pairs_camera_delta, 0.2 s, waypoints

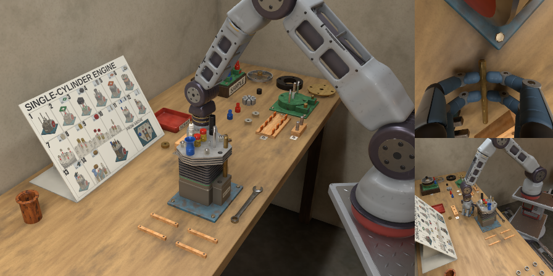R -16 79 1347, 0 85 52, -98 11 -18, 8, tips 18 -13 129, 18 11 129, -18 12 129, -18 -12 129. Base. Camera 761, 0 -86 -52

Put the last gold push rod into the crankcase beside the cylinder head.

position x=+0 y=-1 z=-1 rotation rx=-0.1 ry=+0.0 rz=-0.1 grip=-3 thumb thumb_x=+0 thumb_y=+1 thumb_z=-1 index index_x=+0 index_y=-2 index_z=-1 middle middle_x=+0 middle_y=-3 middle_z=-1 ring ring_x=+0 ring_y=+5 ring_z=-2 | base forward=+0 left=+0 turn_left=+0.0
